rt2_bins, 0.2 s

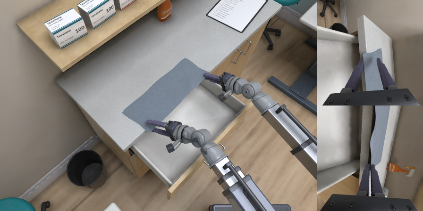R 777 337 916, 61 61 -50, 34 36 87, 4. L 526 590 916, 41 77 -49, 36 36 86, 40. Camera 130 550 1865, 46 1 -89, 0 -100 -1

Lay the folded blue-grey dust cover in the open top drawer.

0 128 128 129 128 128 128 255 127 128 128 128 128 128 255
